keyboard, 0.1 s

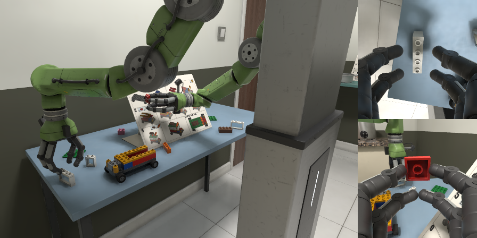R -111 216 851, -88 -3 -48, -48 -4 88, 27, tips 19 -20 146, 18 22 146, -18 9 142, -18 -7 142. L -348 348 617, -1 100 0, 55 1 84, 37, tips 18 27 146, 18 -26 146, -18 -27 146, -18 26 146. Base. Camera 413, 0 31 95, 100 0 0

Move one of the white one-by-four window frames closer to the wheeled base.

R> f1 x15
